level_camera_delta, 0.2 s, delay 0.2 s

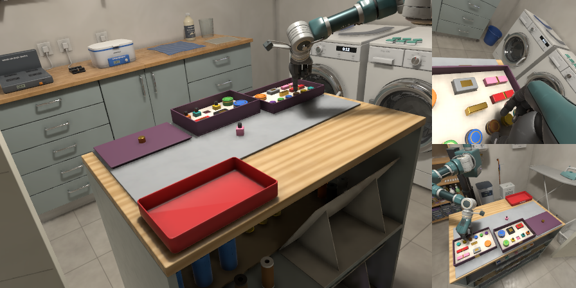R 250 382 1164, -1 100 5, 26 -4 97, 16, tips 15 25 124, 15 68 126, 6 43 73, -10 40 65, -21 39 59. Base. Camera 449, -5 45 89, 99 10 0

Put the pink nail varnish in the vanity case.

R421476477501498500501t500500500i500500500m500500501r500500500l500500500 B500500500
